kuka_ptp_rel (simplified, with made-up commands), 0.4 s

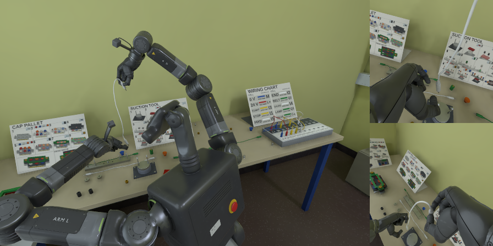R joints 153 15 -84 53 -76 95 -128, 529 -49 1282, 0 31 -95, 100 -1 0, 2, tips 18 34 106, 18 56 108, 6 45 63, -10 43 56, -22 42 50. L joints 125 46 -95 116 76 -43 100, 531 14 992, 0 -73 -68, -100 1 0, 18, tips 17 -24 106, 17 -70 108, 7 -44 74, -10 -40 66, -22 -39 60. Torso joints 141. Base. Camera -246 332 1496, 64 -62 -46, -72 -69 -6

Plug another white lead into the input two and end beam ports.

R: GRIP(0.0)
L: PTP_REL {A1 -0.43, A2 -0.63, A3 0.69, A4 -2.05, A5 5.17, A6 -0.02, A7 -2.50}
L: GRIP(18.6)
